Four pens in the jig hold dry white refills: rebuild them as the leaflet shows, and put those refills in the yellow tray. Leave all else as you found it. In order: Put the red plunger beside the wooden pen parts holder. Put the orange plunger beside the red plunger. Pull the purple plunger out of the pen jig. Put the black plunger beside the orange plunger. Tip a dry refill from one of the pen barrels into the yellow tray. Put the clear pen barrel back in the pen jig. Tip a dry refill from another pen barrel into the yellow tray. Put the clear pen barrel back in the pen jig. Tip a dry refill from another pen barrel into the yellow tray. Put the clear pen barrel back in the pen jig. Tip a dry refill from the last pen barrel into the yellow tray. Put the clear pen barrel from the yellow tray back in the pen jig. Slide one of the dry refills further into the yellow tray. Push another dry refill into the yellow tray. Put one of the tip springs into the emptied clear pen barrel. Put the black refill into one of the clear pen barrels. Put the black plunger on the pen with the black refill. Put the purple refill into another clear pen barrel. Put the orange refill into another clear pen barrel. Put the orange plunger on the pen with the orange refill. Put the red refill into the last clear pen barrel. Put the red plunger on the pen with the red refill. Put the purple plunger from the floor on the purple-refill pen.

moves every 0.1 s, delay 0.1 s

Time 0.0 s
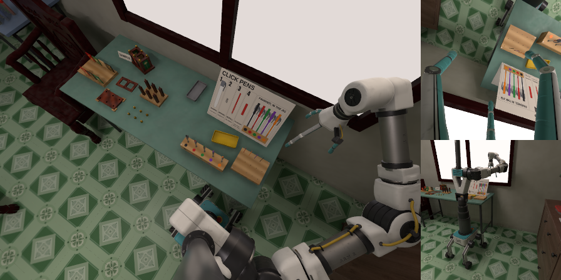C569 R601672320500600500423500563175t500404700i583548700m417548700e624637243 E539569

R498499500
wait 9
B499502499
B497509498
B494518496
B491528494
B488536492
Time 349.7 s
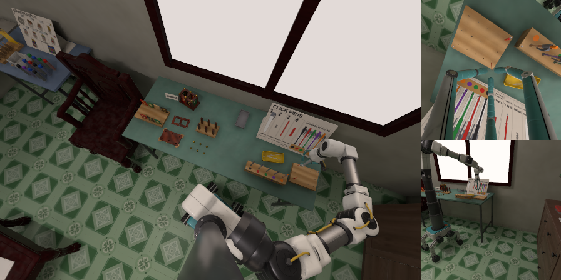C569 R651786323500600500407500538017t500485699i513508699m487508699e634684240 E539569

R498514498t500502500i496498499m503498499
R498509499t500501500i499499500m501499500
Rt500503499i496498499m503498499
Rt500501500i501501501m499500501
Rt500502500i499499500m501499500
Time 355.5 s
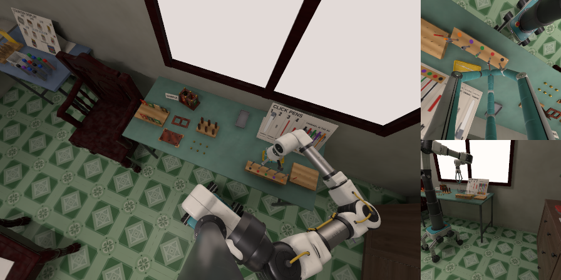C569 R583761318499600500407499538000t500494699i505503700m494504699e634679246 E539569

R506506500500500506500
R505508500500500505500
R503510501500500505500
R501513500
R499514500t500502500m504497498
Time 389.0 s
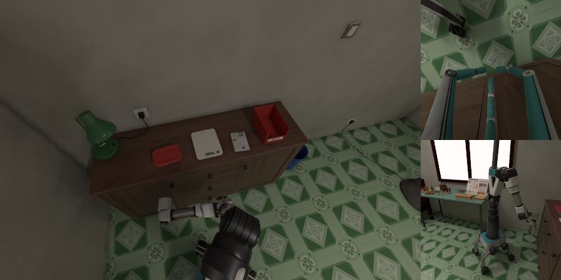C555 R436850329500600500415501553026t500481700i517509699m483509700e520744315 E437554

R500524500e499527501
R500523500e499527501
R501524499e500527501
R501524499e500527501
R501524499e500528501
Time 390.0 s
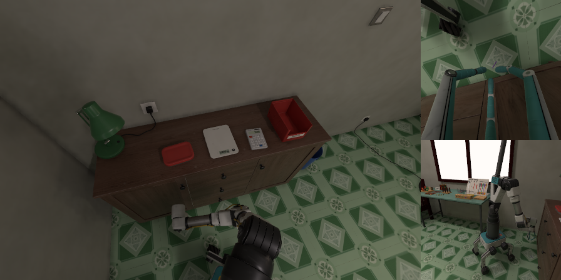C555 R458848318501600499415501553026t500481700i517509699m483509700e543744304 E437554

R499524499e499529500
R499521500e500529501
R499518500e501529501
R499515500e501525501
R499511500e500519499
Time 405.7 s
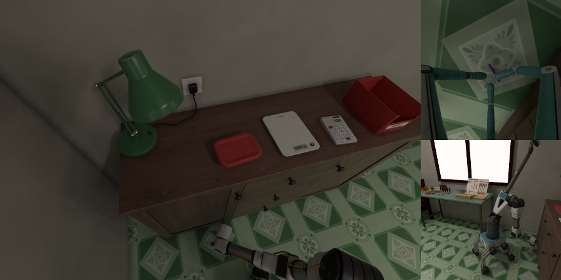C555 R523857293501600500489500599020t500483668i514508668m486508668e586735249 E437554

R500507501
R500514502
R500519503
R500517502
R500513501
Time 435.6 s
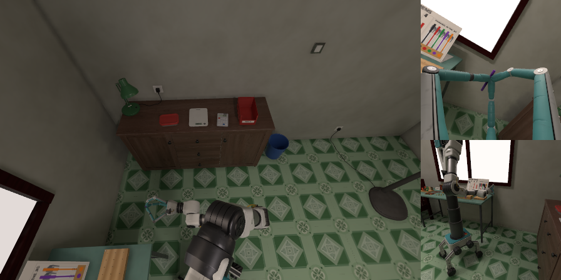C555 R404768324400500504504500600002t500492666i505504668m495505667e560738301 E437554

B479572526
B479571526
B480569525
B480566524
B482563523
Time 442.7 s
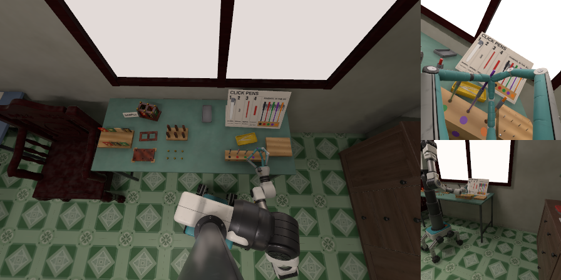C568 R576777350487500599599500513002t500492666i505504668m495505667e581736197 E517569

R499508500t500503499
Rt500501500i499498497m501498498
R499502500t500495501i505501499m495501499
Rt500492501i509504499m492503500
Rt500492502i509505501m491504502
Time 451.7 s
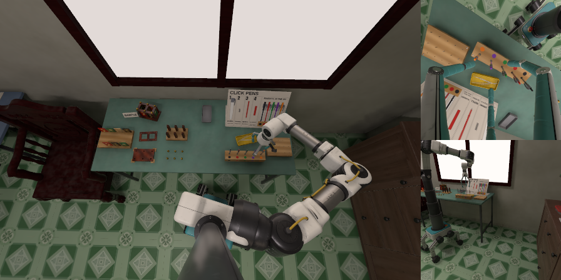C569 R576771343500600500400500503085t500453699i543525699m458525699e633674279 E517569

Rt500512500i490494500m510494500
Rt500512500i490494500m510494500
Rt500512500i490494500m510494500
Rt500512500i490494500m510494500
Rt500511500i489494500m510494500
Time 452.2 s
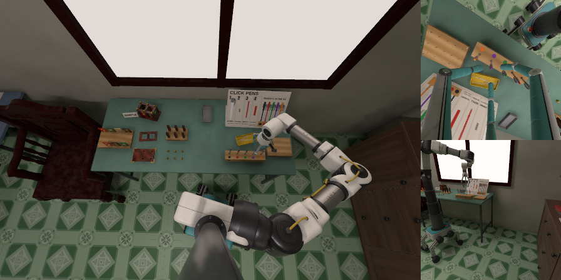C569 R576771343500600500400500503046t500473699i527515700m474515699e633674279 E517569

Rt500505500i490495500m509495500
Rt500503500i495498500m504497500
Rt500502499i498499499m502499499
Rt500508498i493495497m507496497
Rt500500501i499499500m501500500
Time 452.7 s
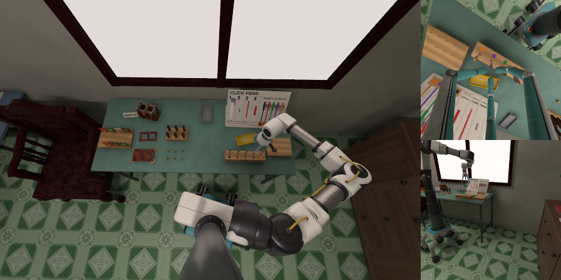C569 R576771343500600500400500503021t500484699i515509699m485509699e633674279 E517569

Rt500497501
Rt500496501
hold
hold
R499504499
R499509500
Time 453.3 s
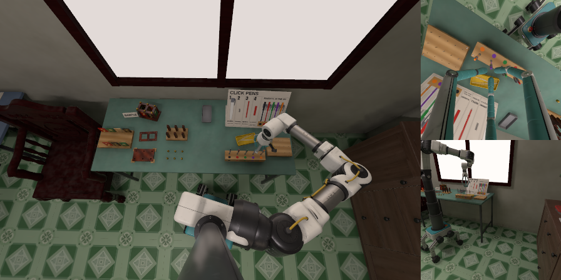C569 R576771343500600500400500503019t500484700i514508699m486508699e633674279 E517569

R498512500
R498511500
R499508499
R499505499
hold
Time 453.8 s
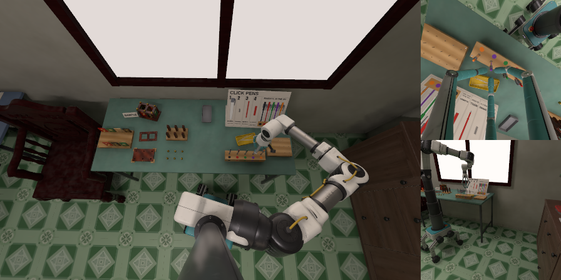C569 R576775343500600500400500503019t500484700i514508699m486508699e632676280 E517569

hold
hold
R498505500t500503500i498499500m501499500
R497512500500499500500t500503499i497498499m503498499
R497516499t500507497i491495497m508495497
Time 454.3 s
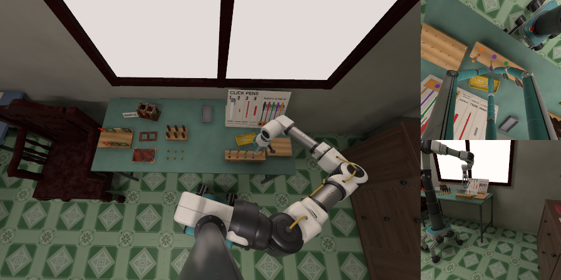C569 R576777343500600500400500503017t500485699i513507699m487508699e632677280 E517569

R498514499t500501500i500500501m499500500
R499508499500500500500t500503500i497499500m502499500
Rt500497502i504502502m497502502
R498500500
Rt500501501i499499501m500500501
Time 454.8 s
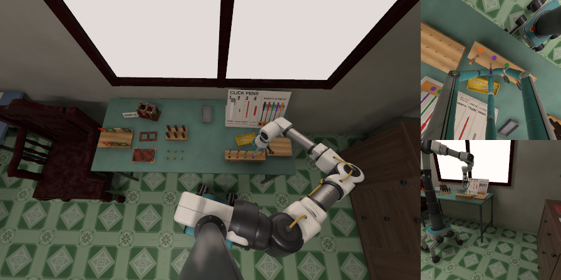C569 R575782343500600500400500502011t500488699i510506699m489506699e631679280 E517569

Rt500505500i496498500m503498500
Rt500505500i495497500m504498500
Rt500505500i495497500m504498500
Rt500505500i495497500m504498500
R499499499t500500499i500500499m504498500
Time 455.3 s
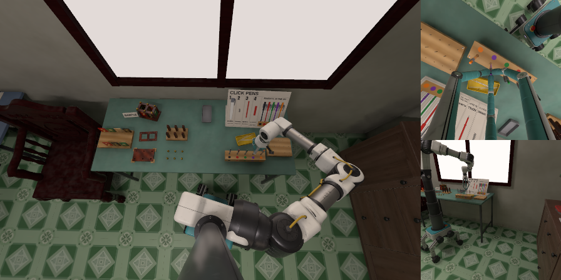C569 R575782343500600500400500502004t500492700i507504700m492505700e631680281 E517569

Rt500504498i494496497m505497498
Rt500509496i488493494m509494495
Rt500508497i489494496m507496496
Ri490494496
Rt500507498
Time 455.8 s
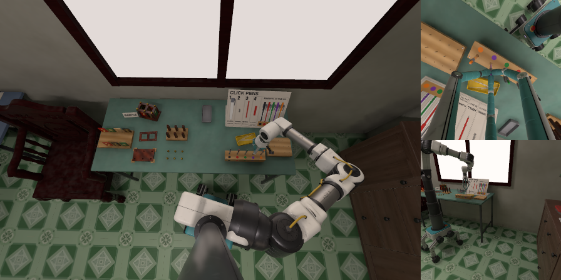C569 R575782343500600500400500502002t500493699i506504700m493504699e631680280 E517569

Ri491493496
R499500500
R499501500
R499502500
R499502499
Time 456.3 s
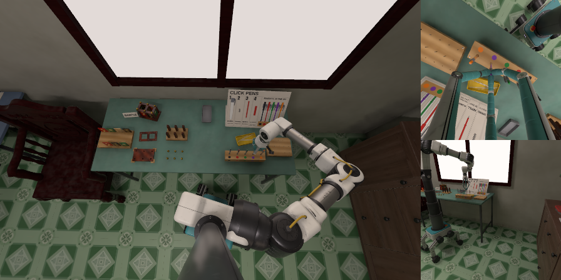C569 R575782343500600500400500502002t500493699i506504700m493504699e631680281 E517569

R499502499
R499500499t500508497i489492495m509495496
R499496499t500509497i488491495m510494496
R499492499t500510497m511494496
R499487499t500508497i489492495m509495496
R499486499t500507497i491493496m507496497
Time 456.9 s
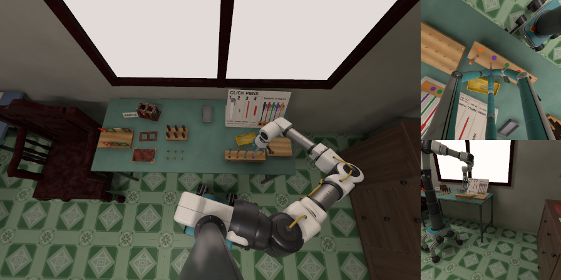C569 R575782343500600500400500502001t500493699i506504700m494504699e631680280 E517569

R498488499
R499492500t500507498
hold
hold
hold
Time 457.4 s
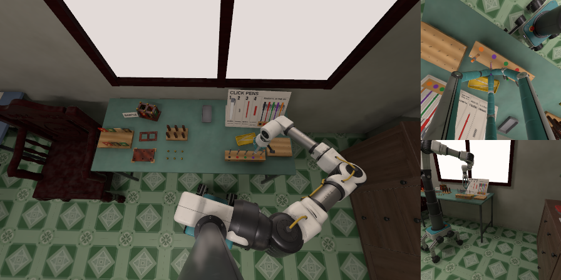C569 R575778343500600500400500502002t500493699i506504700m493504699e632678280 E517569

R498505499
R498510499
R498513499
R499510499t500505498i493495497m505497498
R498506499t500500499i499499500m501499500
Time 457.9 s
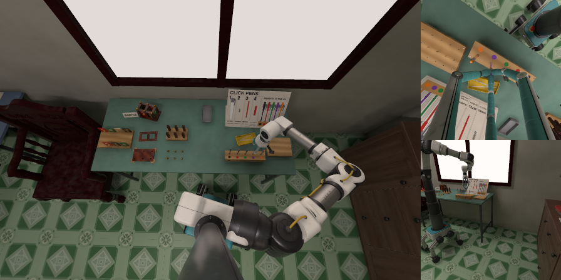C569 R575781343500600500400500502000t500494699i505503699m494504698e631679280 E517569

Rt500498500i502501500m499501500
Rt500498500i502502500m498501500
Rt500498500i502502500m498501500
Rt500497500i502501500m498501500
Rt500495500i505503500m495503500
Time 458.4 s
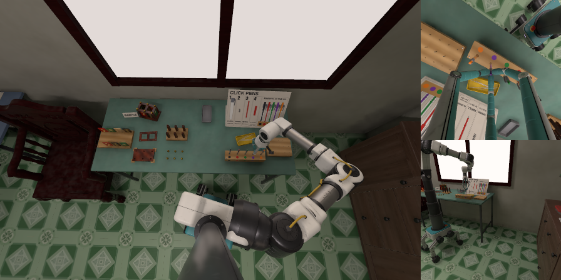C569 R575782343500600500400500502007t500490699i508505700m491505699e631680280 E517569

Rt500494500i506503500m494503500
Rm496502501
Ri502501500
R499497499t500497500i502501499m498501500
R499489499t500497500i502501500m498501500
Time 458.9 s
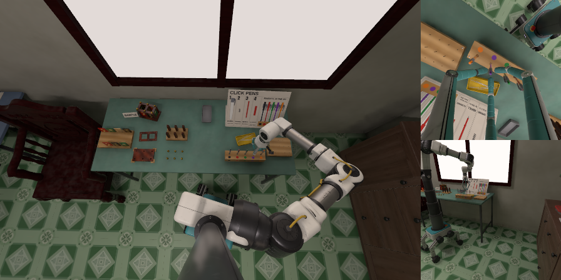C569 R575782343500600500400500502020t500484699i514508700m486508700e631680280 E517569

R499478500i502501500m498501500
R499464503t500494500i506503500m494503500
R499453507t500489500i510506500m489506500e506478501
R499446513t500485500i514508500m486508500e504475505
R499444518t500484500i515509500m485509500
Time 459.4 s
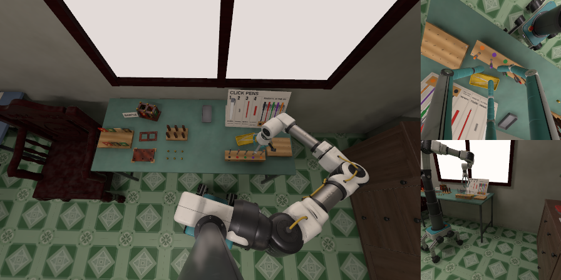C569 R575770345500600500400500502042t500472699i523513700m476514700e632676280 E517569

R499447521i510506500
R499452522m495503500
R499462518
R498472513
R499484507
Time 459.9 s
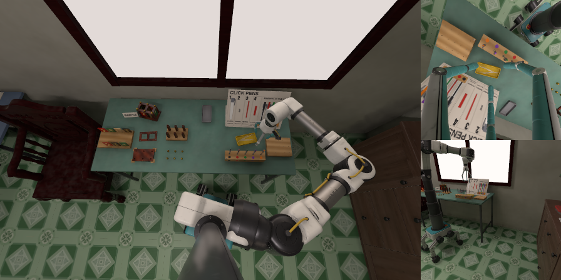C569 R576750353500600500400500502069t500459699i536521700m464521700e632667285 E517569

R499492503
hold
hold
hold
hold
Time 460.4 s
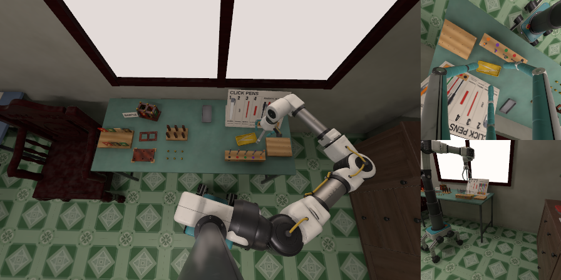C569 R576748354500600500400500502070t500459699i536521700m464521700e631665286 E517569

hold
hold
hold
hold
hold
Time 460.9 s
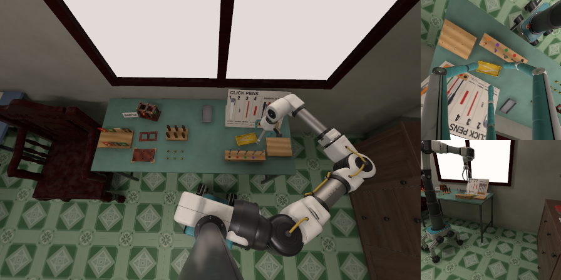C569 R576748354500600500400500502070t500459699i536521700m464521700e631665286 E517569

done
